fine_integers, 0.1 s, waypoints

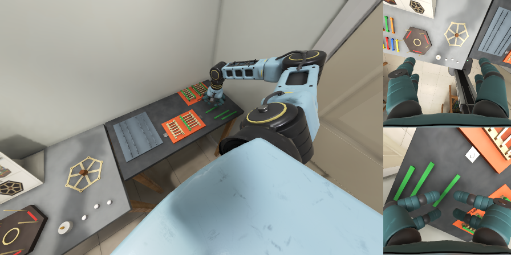R 381 -536 861, 1 -2 -100, 91 42 0, 19, tips 19 -18 108, 19 17 108, -19 17 108, -19 -18 108. L 533 248 1180, 0 0 -100, 0 -100 0, 112, tips 19 66 131, 19 -66 131, -19 -66 131, -19 66 131. Base. Head -47 57. Camera 102 -53 1431, 38 -40 -84, -73 -69 0
38140,-53589,86144,16788,26355,-151,1927,1859,-1806,10823,1857,1740,10791,-1857,1743,10798,-1857,-1830,10784,53335,24831,118011,-31414,-7,24,11170,1857,6611,13104,1857,-6611,13102,-1857,-6610,13103,-1857,6615,13101,0,0,0,-8143,9866

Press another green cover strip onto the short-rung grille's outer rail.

38443,-55366,81644,23740,20540,1,2189,1858,-1901,10966,1857,1892,10960,-1857,1875,10967,-1857,-1925,10950,53330,24931,117993,-31422,-9,6,11170,1857,6611,13104,1857,-6611,13102,-1857,-6611,13103,-1857,6615,13101,5,-2,-3,-7970,9865
